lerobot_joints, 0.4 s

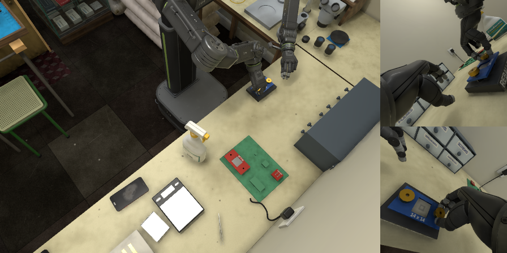R joints 84 14 -123 103 39 -75 122, 478 -27 866, -1 0 -100, 97 -23 -1, 16, tips 13 23 104, 20 53 106, 5 51 104, -8 35 47, -18 35 43. L joints 39 52 -81 94 -117 -20 172, 516 114 879, 49 -51 -71, -49 51 -71, 38, tips 13 -14 105, 20 -65 105, 5 -64 105, -8 -34 55, -18 -33 50. Torso joints 790. Base. Camera 783 -713 1903, -32 29 -90, 67 75 0
{"right_j1.pos": 84.1, "right_j2.pos": 14.5, "right_j3.pos": -122.6, "right_j4.pos": 102.9, "right_j5.pos": 38.7, "right_j6.pos": -74.7, "right_j7.pos": 122.5, "right_grip.pos": 20, "right_thumb_x.pos": 12.5, "right_thumb_y.pos": 22.8, "right_thumb_z.pos": 104.1, "right_index_x.pos": 20.4, "right_index_y.pos": 53.2, "right_index_z.pos": 105.6, "right_middle_x.pos": 4.6, "right_middle_y.pos": 50.5, "right_middle_z.pos": 104.2, "right_ring_x.pos": -8.2, "right_ring_y.pos": 35.5, "right_ring_z.pos": 47.1, "right_little_x.pos": -18.1, "right_little_y.pos": 34.9, "right_little_z.pos": 42.8, "left_j1.pos": 39.1, "left_j2.pos": 52.0, "left_j3.pos": -81.1, "left_j4.pos": 94.4, "left_j5.pos": -116.5, "left_j6.pos": -20.1, "left_j7.pos": 171.7, "left_grip.pos": 47, "left_thumb_x.pos": 12.8, "left_thumb_y.pos": -13.8, "left_thumb_z.pos": 104.6, "left_index_x.pos": 19.8, "left_index_y.pos": -64.6, "left_index_z.pos": 105.2, "left_middle_x.pos": 5.3, "left_middle_y.pos": -64.2, "left_middle_z.pos": 105.4, "left_ring_x.pos": -8.2, "left_ring_y.pos": -33.6, "left_ring_z.pos": 55.2, "left_little_x.pos": -18.2, "left_little_y.pos": -32.8, "left_little_z.pos": 49.8, "t1.pos": 789.7, "forward.pos": 0.0, "left.pos": 0.0, "turn_left.pos": 0.0}

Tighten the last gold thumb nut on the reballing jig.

{"right_j1.pos": 84.3, "right_j2.pos": 11.2, "right_j3.pos": -122.8, "right_j4.pos": 100.6, "right_j5.pos": 42.6, "right_j6.pos": -78.5, "right_j7.pos": 128.1, "right_grip.pos": 2, "right_thumb_x.pos": 18.0, "right_thumb_y.pos": 39.5, "right_thumb_z.pos": 99.1, "right_index_x.pos": 18.4, "right_index_y.pos": 41.4, "right_index_z.pos": 101.6, "right_middle_x.pos": 5.1, "right_middle_y.pos": 45.0, "right_middle_z.pos": 101.6, "right_ring_x.pos": -8.3, "right_ring_y.pos": 35.3, "right_ring_z.pos": 47.2, "right_little_x.pos": -17.9, "right_little_y.pos": 35.0, "right_little_z.pos": 42.7, "left_j1.pos": 39.2, "left_j2.pos": 51.9, "left_j3.pos": -81.3, "left_j4.pos": 94.3, "left_j5.pos": -116.7, "left_j6.pos": -20.3, "left_j7.pos": 171.9, "left_grip.pos": 47, "left_thumb_x.pos": 13.5, "left_thumb_y.pos": -13.7, "left_thumb_z.pos": 104.9, "left_index_x.pos": 19.2, "left_index_y.pos": -64.1, "left_index_z.pos": 105.2, "left_middle_x.pos": 5.3, "left_middle_y.pos": -64.2, "left_middle_z.pos": 105.4, "left_ring_x.pos": -8.2, "left_ring_y.pos": -33.9, "left_ring_z.pos": 54.9, "left_little_x.pos": -18.2, "left_little_y.pos": -32.7, "left_little_z.pos": 49.2, "t1.pos": 790.1, "forward.pos": 0.0, "left.pos": 0.0, "turn_left.pos": 0.0}
